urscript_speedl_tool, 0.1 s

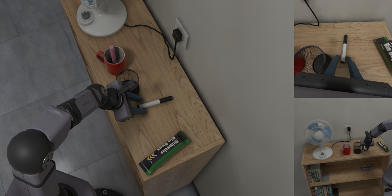R -28 1103 427, 46 86 22, 29 9 -95, 38. Camera 2202, 0 92 38, 100 0 0

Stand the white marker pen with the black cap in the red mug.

speedl(in_tool([0.000, 0.000, 0.000, 0.00, 0.00, 0.00]), a=5)
rq_move(255)
